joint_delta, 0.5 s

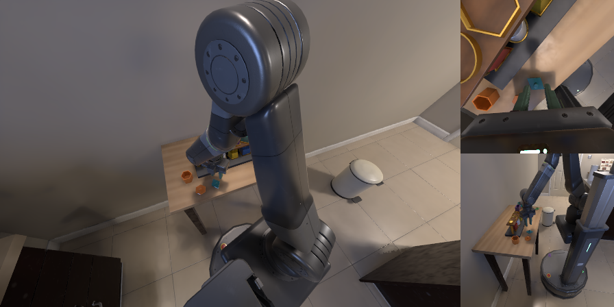R joints -104 36 108 0 36 72, 29 387 897, 0 -1 -100, 53 -85 0, 30. Torso joints 485. Base. Head 54 52. Camera -128 63 1519, 36 50 -79, 81 -58 0

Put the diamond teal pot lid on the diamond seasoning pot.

R477539513499446518500 B500500500
